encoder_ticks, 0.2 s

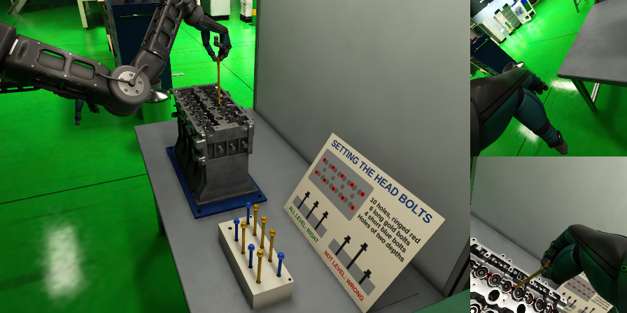R joints 41 45 -9 87 13 -96 42, 606 -561 450, 1 -11 -99, 64 -76 9, 3, tips 15 37 124, 23 54 125, 6 55 124, -10 43 55. L joints 40 12 -64 80 8 -70 62, 576 -4 163, 0 0 -100, -100 0 0, 96, tips 15 12 123, 21 -106 124, 4 -106 125, -13 -107 122. Torso joints 450. Camera -445 -968 782, 80 26 -54, 31 -95 0
2513,2560,1942,3036,2192,959,2527,3,15,37,124,23,54,125,6,55,124,-10,43,55,2502,2188,1317,2953,2144,1252,2750,96,15,12,123,21,-106,124,4,-106,125,-13,-107,122,450

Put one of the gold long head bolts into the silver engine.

2505,2559,1944,3037,2191,965,2530,0,16,56,117,20,41,120,6,48,120,-10,43,56,2502,2187,1317,2953,2144,1253,2750,96,15,12,123,21,-106,124,4,-106,125,-13,-107,122,450
